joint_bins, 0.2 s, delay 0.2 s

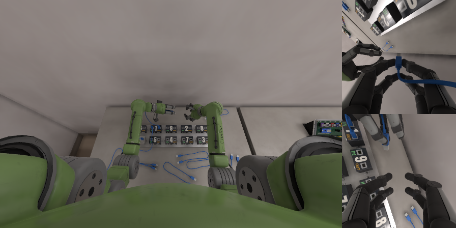R joints 3 -38 66 73 49 -91 38, 503 -124 155, 43 35 -83, 89 -31 33, 26, tips 19 -22 147, 18 21 146, -18 21 146, -18 -21 146. L joints -3 -12 35 77 78 -93 -90, 522 -12 168, 28 -77 -58, 58 62 -54, 6, tips 19 10 146, 18 -12 146, -18 -4 147, -18 5 147. Torso joints 819. Base. Head 0 60. Camera 98 0 848, 49 0 -87, 0 -100 0

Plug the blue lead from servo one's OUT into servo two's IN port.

134 129 129 128 118 123 127 53 128 128 128 128 128 128 128 128 128 128 128 128 112 128 129 132 112 119 116 0 128 128 128 128 128 128 128 128 128 128 128 128 128 128 128 128 128 128
